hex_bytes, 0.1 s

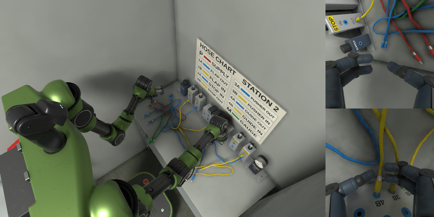R 193 1235 532, -24 92 31, -68 -39 63, 14, tips 0 -16 129, 12 15 131, -12 15 131. L -133 1126 811, 54 77 35, -79 60 -11, 23, tips 0 21 130, 12 -20 130, -12 -20 131. Base. Camera 1277, -8 85 52, 100 10 0

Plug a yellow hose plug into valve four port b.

7D08048147F679B885E09800800800800800800800800800800800800800800800D09800800800800800800800800800800800800
